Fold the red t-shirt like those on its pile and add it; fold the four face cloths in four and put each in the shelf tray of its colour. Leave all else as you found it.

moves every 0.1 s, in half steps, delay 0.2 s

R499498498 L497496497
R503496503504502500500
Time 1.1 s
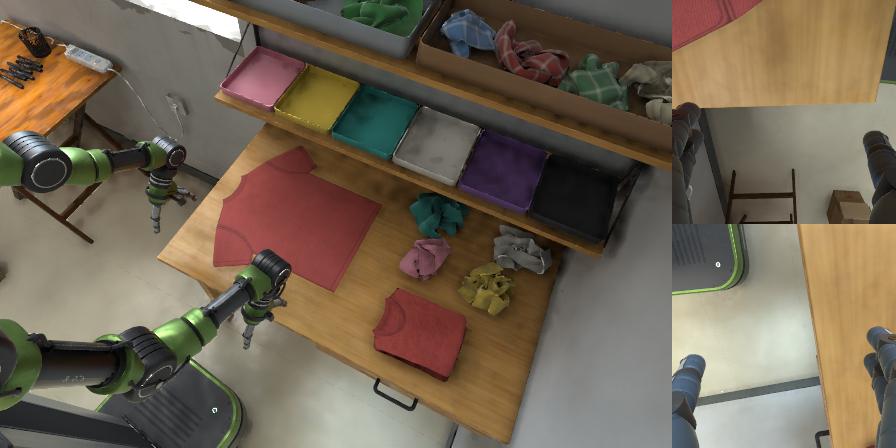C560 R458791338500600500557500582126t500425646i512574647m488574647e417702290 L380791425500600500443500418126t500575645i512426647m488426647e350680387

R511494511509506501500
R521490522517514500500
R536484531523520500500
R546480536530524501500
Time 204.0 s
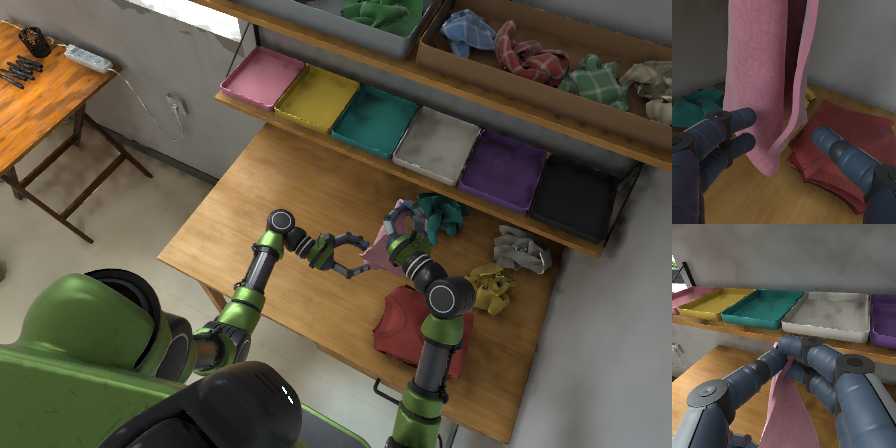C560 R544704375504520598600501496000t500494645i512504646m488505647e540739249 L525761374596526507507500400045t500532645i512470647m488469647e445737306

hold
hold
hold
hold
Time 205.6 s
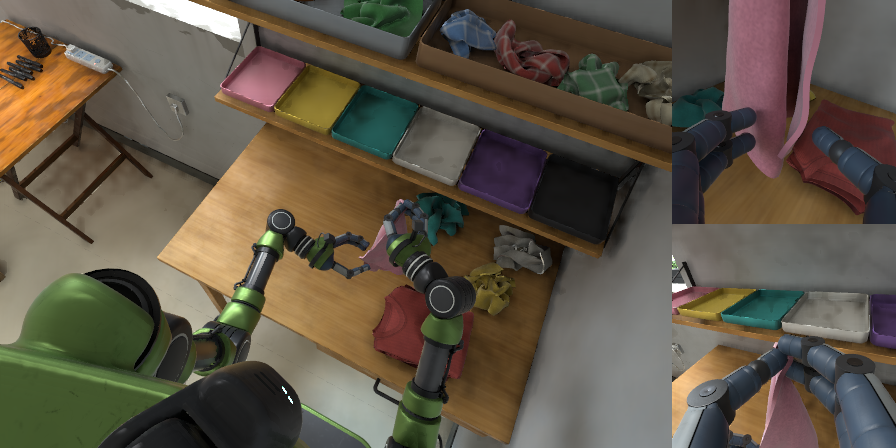C560 R544704375504520598600501496000t500494645i512504646m488505647e540739249 L525762374596526507507500400045t500532645i512470647m488469647e445737306

hold
hold
hold
hold
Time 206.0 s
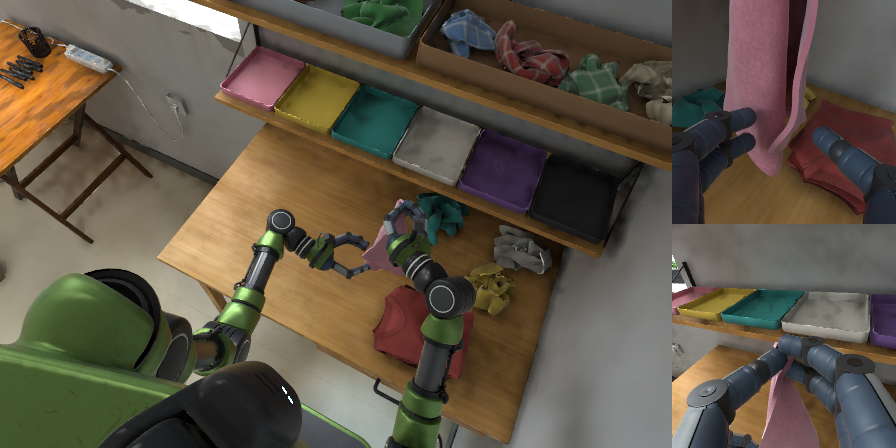C560 R544704375504520598600501496000t500494645i512504646m488505647e540739249 L525761374596526507507500400045t500532645i512470647m488469647e445737306

hold
hold
Lt500495500i500505500m500505500
hold
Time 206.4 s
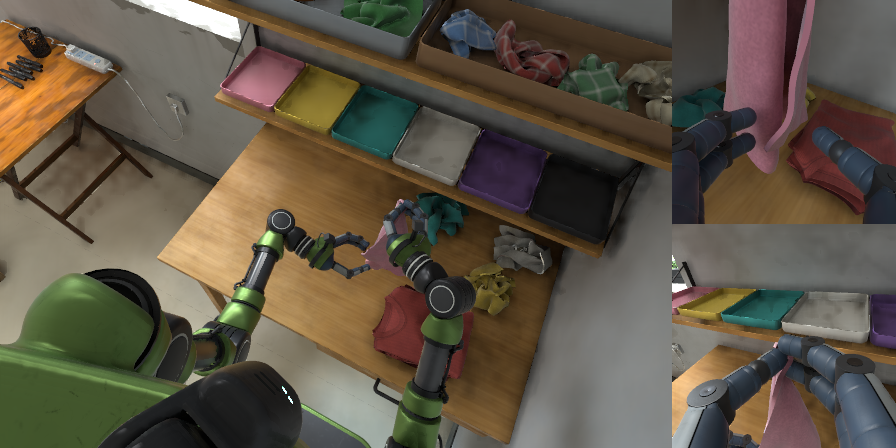C560 R544704375504520598600501496000t500494645i512504646m488505647e540739249 L525762374596526507507500400045t500532645i512470647m488469647e445737306

Lt500495500i500505500m500505500
Lt500495500i500505500m500505500
Lt500495500i500505500m500505500
Lt500495500i500505500m500505500
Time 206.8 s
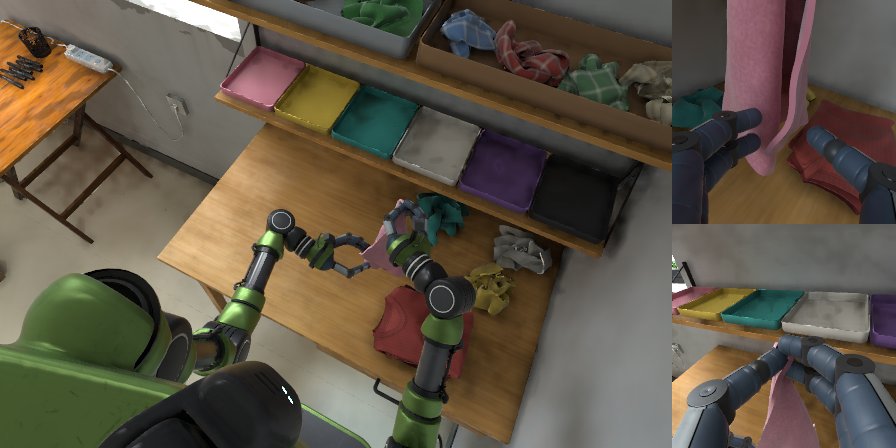C560 R544704375504520598600501496000t500494645i512504646m488505647e540739249 L525762374596526507507500400035t500527645i512475647m488474647e445737306

Lt500495500i500505500m500505500
Lt500495500i500505500m500505500
Lt500495500i500505500m500505500
Lt500495500i500505500m500505500
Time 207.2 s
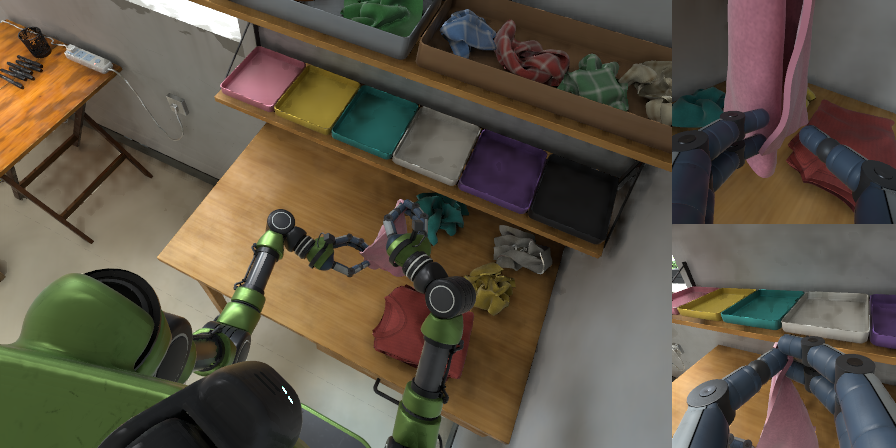C560 R544704375504520598600501496000t500494645i512504646m488505647e540739249 L525762374596526507507500400023t500521645i512481647m488480647e445737306

Lt500495500i500505500m500505500
Lt500495500i500505500m500505500
Lt500495500i500505500m500505500
Lt500495500i500505500m500506500
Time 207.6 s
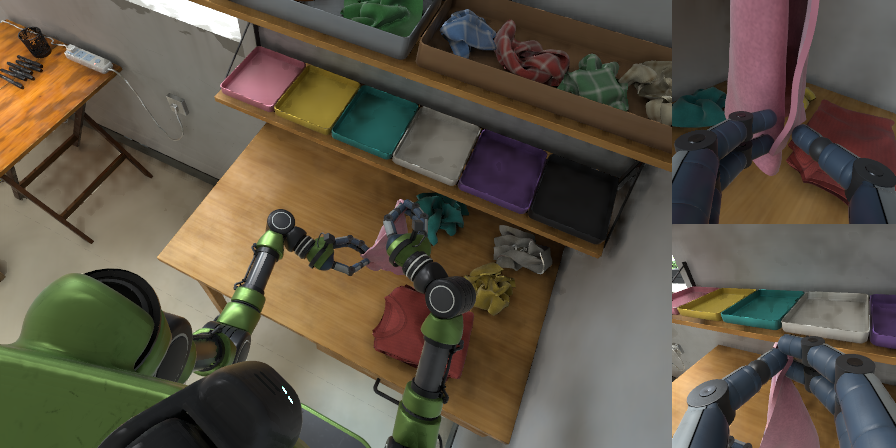C560 R544704375504520598600501496000t500494645i512504646m488505647e540739249 L525762374596526507507500400011t500514645i512486647m488486647e445737306

Lt500495500i500505500m500506500
Lt500495500i500506500m500506500
Lt500495500i500506500m500506500
Lt500494499i500507499m500507499
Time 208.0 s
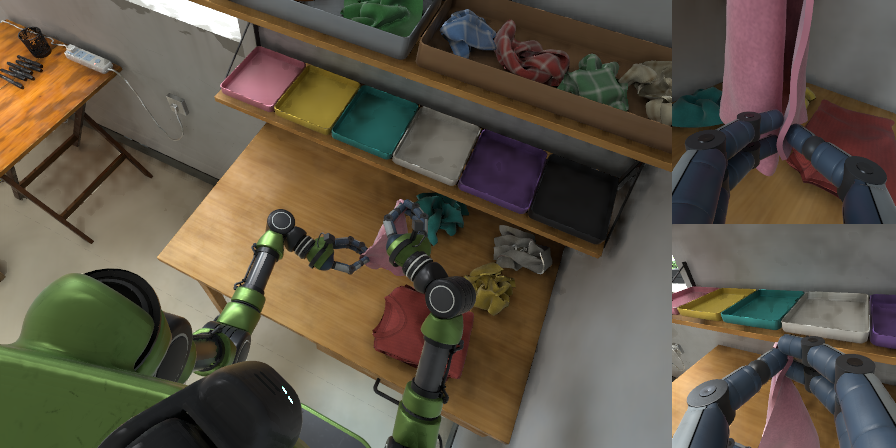C560 R544704375504520598600501496000t500494645i512504646m488505647e540739249 L525761374596526507507500400001t500509646i512492647m488492648e445737306

Lt500497498i500504498m500504498
Lt500490496i500508496m500509496
Lt500484493i500512494m500513494
Lt500481491i500515493m500516493
hold
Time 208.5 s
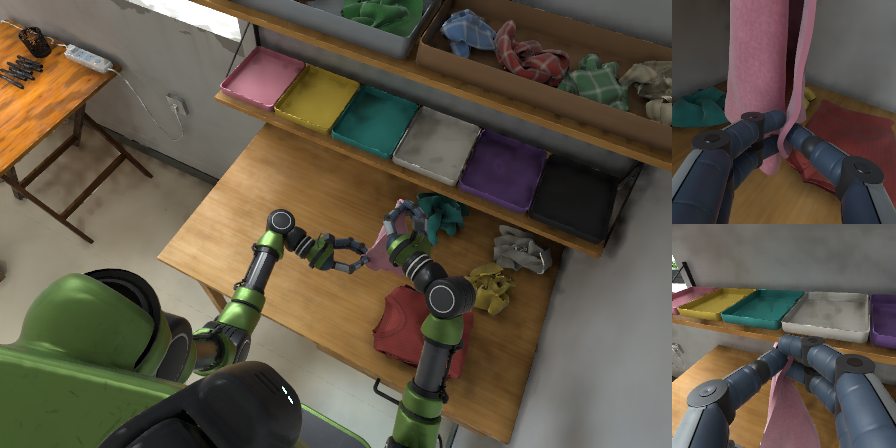C560 R544704375504520598600501496000t500494645i512504646m488505647e540739249 L525761374596526507507500400000t500509647i512493648m488493648e445737306

hold
hold
B499504500
B497513500
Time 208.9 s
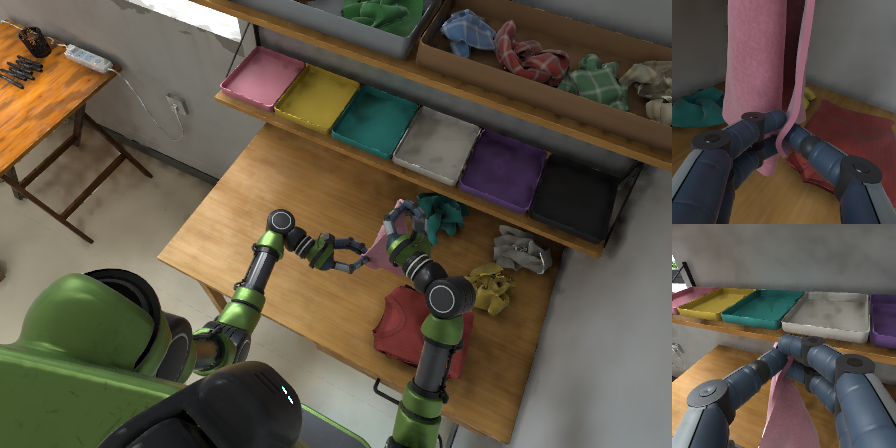C560 R544704375504520598600501496000t500494645i512504646m488505647e540739249 L525761374596526507507500400000t500508646i512494647m488494648e445737306

B495527500
B492540500
B490550500
B489557500
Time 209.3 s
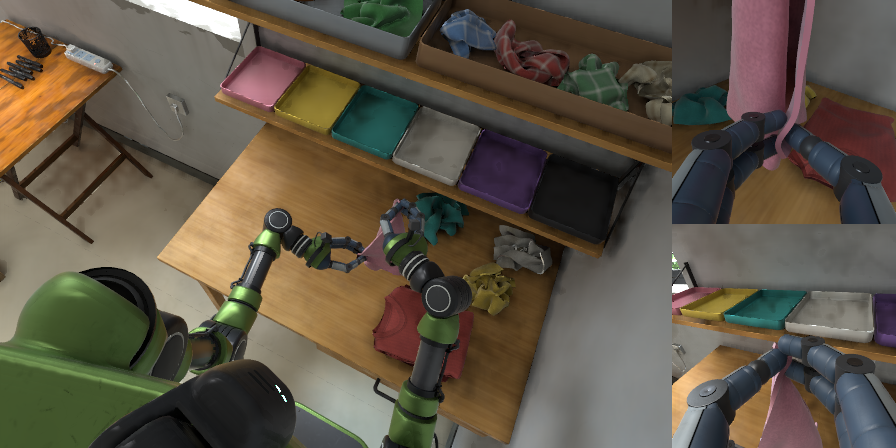C560 R540704376504520598600501496000t500494645i512504646m488505647e535739251 L521762375596526507507500400000t500508646i512494647m488494648e439737307

B488562500
B488563500
B488560500
B489554500
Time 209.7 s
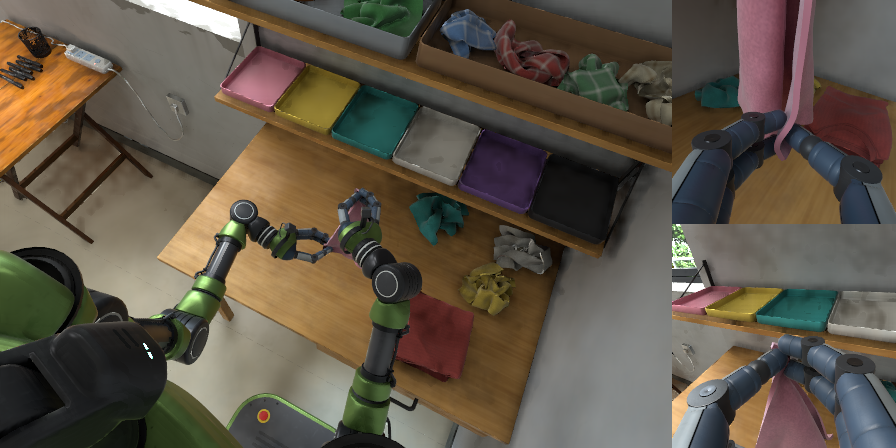C560 R516703383504520598600501496000t500494645i512504646m488505647e513739257 L497761382596526507507500400000t500508646i512494647m488494648e417737314

B491546500
B493536500
B495524501
B498511500
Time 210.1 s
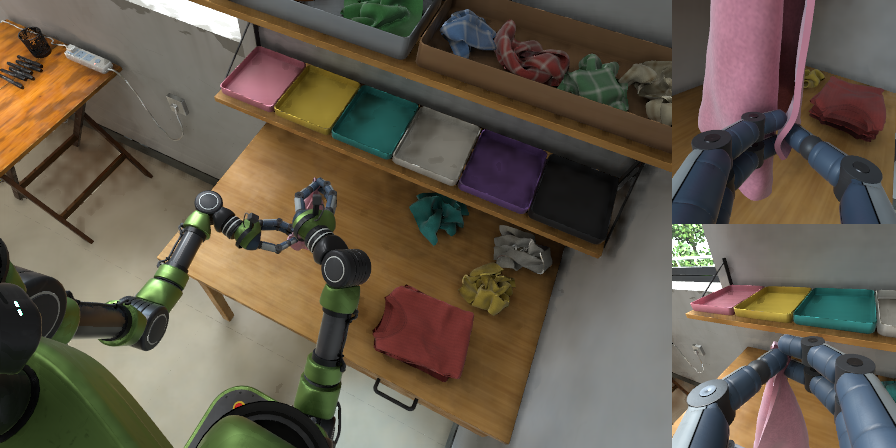C560 R493704390504520598600500496000t500494645i512504646m488505647e490739264 L474761389596525507507500400000t500508646i512494647m488494648e395737320

hold
hold
hold
hold
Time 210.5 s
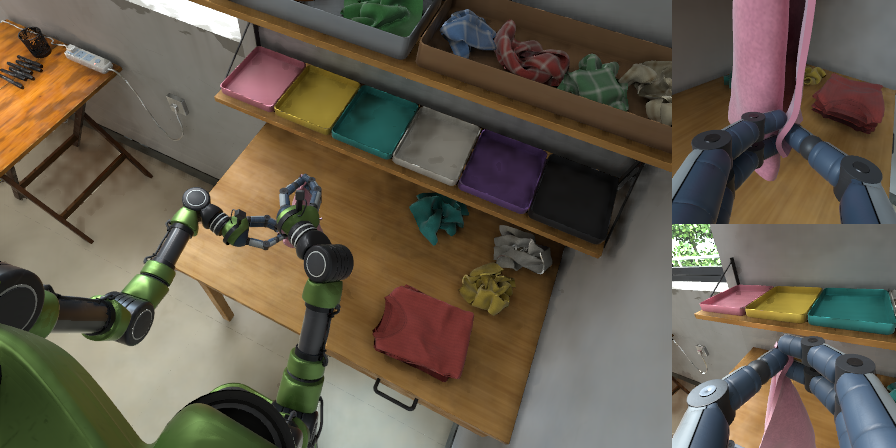C560 R487704392504520598600501496000t500494645i512504646m488505647e484739266 L468761391596526507507500400000t500508646i512494647m488494648e389737322

hold
hold
hold
hold
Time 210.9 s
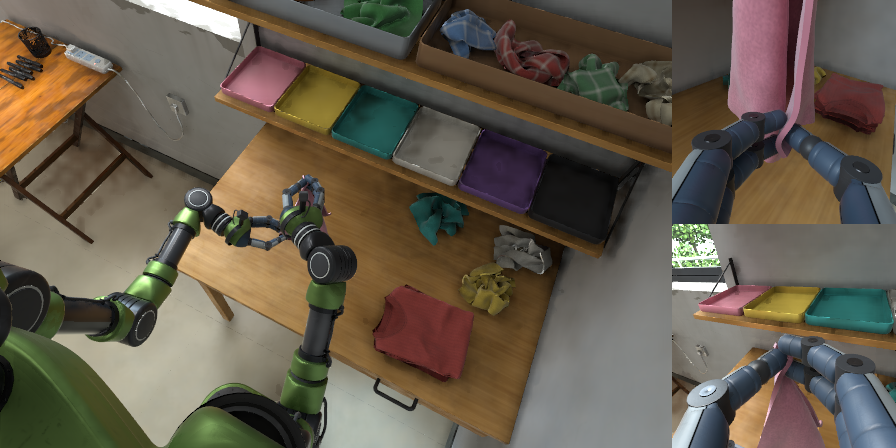C560 R488704392504520598600501496000t500494645i512504646m488505647e484739266 L469761390596526507507500400000t500508646i512494647m488494648e389737322

hold
hold
hold
hold
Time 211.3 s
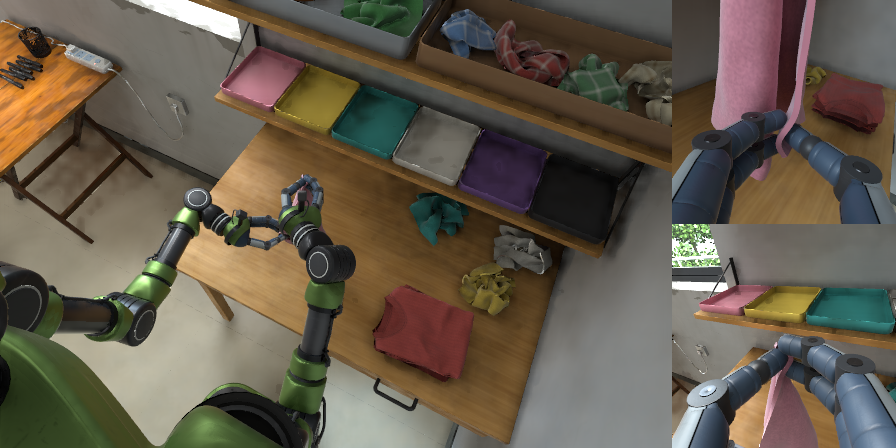C560 R488704392504520598600501496000t500494645i512504646m488505647e484739266 L469762391596526507507500400000t500508646i512494647m488494648e389737322

hold
hold
hold
hold
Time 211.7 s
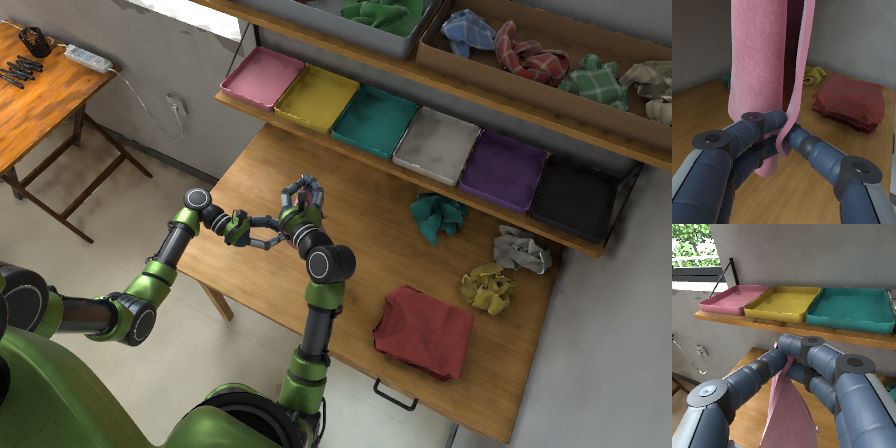C560 R488704392504520598600501496000t500494645i512504646m488505647e484739266 L469761391596526507507500400000t500508646i512494647m488494648e389737322

hold
hold
hold
hold
